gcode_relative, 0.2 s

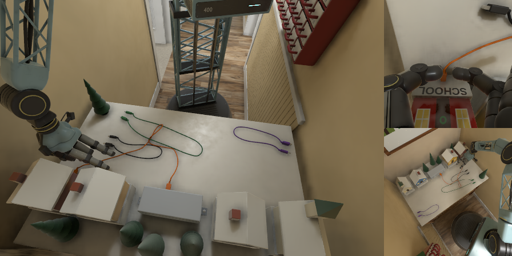R 570 -650 47, 17 1 -99, 32 94 6, 14, tips 0 -21 157, 30 119 162, 0 17 158, -30 122 159. Base. Camera 923 -321 676, -52 15 -84, 24 97 2

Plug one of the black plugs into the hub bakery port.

G91 G1 X-22.6 Y23.6 Z8.0 A0.2 B4.1 C-9.3 S14.8
M100 (thumb) 0.0 0.5 1.0
M100 (index) 0.0 0.1 1.2
M100 (middle) 0.0 0.3 0.5
M100 (ring) 0.0 1.0 0.3
